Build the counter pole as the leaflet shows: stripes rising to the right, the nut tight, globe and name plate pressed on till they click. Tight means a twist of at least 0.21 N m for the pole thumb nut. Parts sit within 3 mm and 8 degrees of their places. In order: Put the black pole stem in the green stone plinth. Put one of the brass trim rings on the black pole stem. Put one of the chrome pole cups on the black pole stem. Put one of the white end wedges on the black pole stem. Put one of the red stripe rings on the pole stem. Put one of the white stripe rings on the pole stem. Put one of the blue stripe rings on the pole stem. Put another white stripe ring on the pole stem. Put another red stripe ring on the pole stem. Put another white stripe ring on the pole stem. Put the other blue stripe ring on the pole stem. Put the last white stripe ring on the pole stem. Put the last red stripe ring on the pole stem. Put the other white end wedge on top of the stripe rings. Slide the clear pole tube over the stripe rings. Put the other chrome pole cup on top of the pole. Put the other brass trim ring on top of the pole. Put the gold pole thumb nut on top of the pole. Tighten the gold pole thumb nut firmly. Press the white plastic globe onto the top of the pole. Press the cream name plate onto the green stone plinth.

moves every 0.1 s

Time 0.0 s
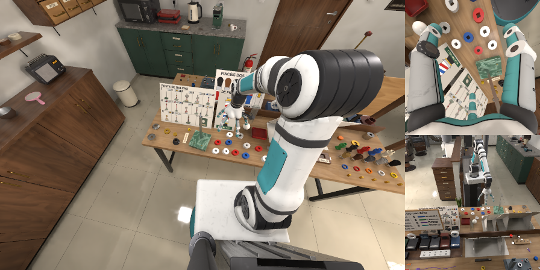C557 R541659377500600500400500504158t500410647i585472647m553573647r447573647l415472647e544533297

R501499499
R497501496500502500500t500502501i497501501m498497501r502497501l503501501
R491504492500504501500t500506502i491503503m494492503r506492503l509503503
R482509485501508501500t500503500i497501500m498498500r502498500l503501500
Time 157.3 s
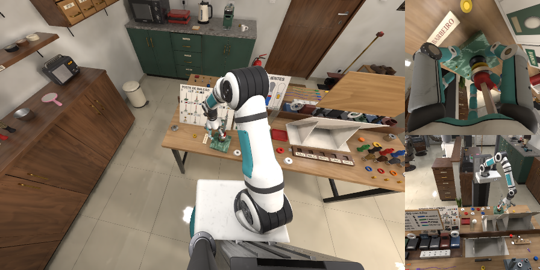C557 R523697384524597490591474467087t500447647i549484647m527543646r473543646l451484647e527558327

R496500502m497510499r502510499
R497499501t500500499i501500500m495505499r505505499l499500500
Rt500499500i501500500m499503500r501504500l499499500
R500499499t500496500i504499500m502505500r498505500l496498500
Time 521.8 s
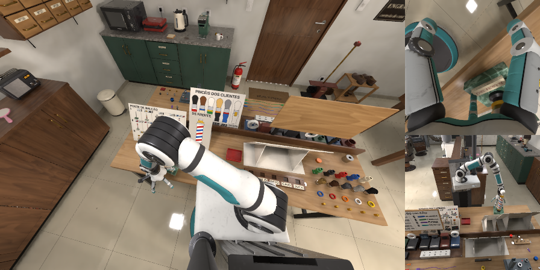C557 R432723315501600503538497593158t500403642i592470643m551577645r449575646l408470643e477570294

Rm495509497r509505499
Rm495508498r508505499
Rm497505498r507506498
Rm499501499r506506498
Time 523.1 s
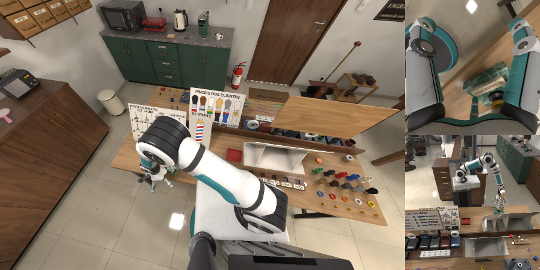C557 R432722315500600502538498593158t500402642i593470642m558580642r448584641l407470642e477570294

R500491496501499500500t500503502i499500501m498498501r496494502l502501501
R500488496502499499500t500502501m497495502l503501501
R501488497502499499500t500509504i488504505m490486506r506488505l514504506
R502492500t500501501i499500501m499498502r500498501l501500501
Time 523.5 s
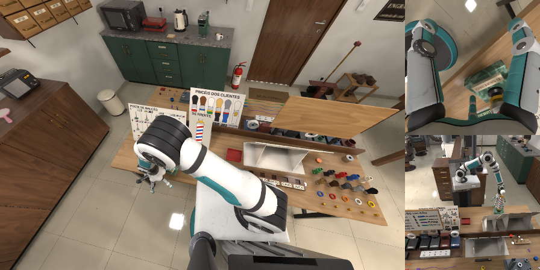C557 R432718314501600504536495593158t500405644i590470643m554574645r445577644l411471644e478567292

R502496502t500503502i498501502m499499502r501498502l501500502
R502498504t500504502i499501502m499499500r501498501l501501501
R502499504i493503503m495494501r505494502l507502502
R503499504t500507501i490503502m497496500r506491501l510503501
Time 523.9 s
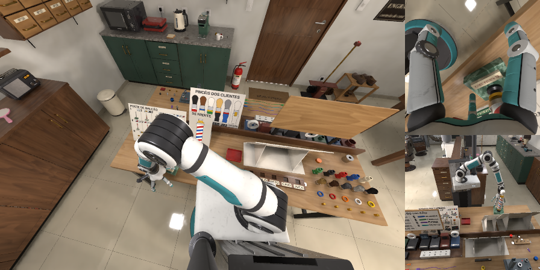C557 R432718315501600505536495593158t500411646i586472646m551570647r448572646l415472646e479566292

R503499504t500508500i489503500m497496499r506492500l510503500
R502498504t500508500i490503500m497496500r503496500l504501500
R502498504t500507500i491503500m496494500r503496500l504502500
R502499504t500508500i496502500r503495500l505502500
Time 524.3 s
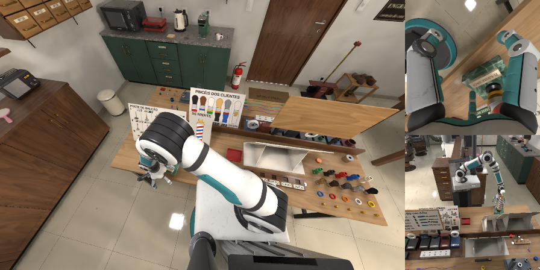C557 R433717317501600505536495593143t500420647i573476647m547565647r453564646l424475647e479566293

R503499504t500508500i496501500m496494500r505493500l508503500
R503499503t500507500i496501500r503496500l509503500
R502499503t500507500i496501500m496494500r503496500l505501500
R502499502t500506500i496501500m497496500r503496500l505501500
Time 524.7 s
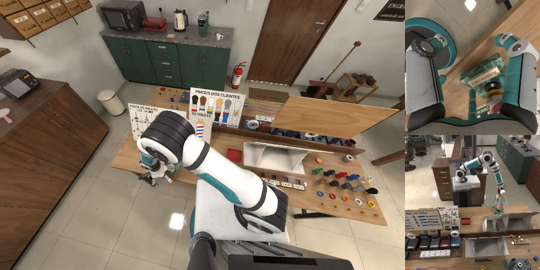C557 R434717319501600505536495593127t500430647i568478647m543559646r458558646l433478647e480566294

Ri496501500m497496500r503496500l504501500
R501499500t500499500i496502500m497496500r503497500
Rt500499500i496501500
Ri499501500r501498500l502501500
